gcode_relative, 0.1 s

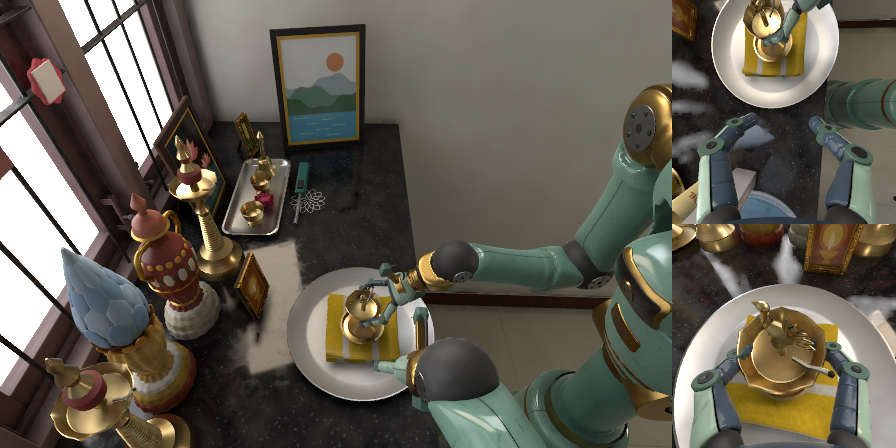R 396 -98 74, 80 14 -59, 17 -98 0, 43, tips 0 -30 96, 0 25 97. L 349 44 164, 12 -44 -89, -99 0 -14, 40, tips 0 25 96, 0 -25 97. Camera 421 257 644, 4 -69 -72, -100 -4 -1

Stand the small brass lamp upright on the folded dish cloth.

T1 G91 G1 X0.0 Y-0.3 Z-0.5 A0.0 B0.0 C0.0 S28.7
T1 M100 (thumb) 0.0 -4.4 1.0
T1 M100 (index) 0.0 6.0 2.3
T2 G91 G1 X0.0 Y0.0 Z0.0 A0.0 B0.0 C0.0 S40.2
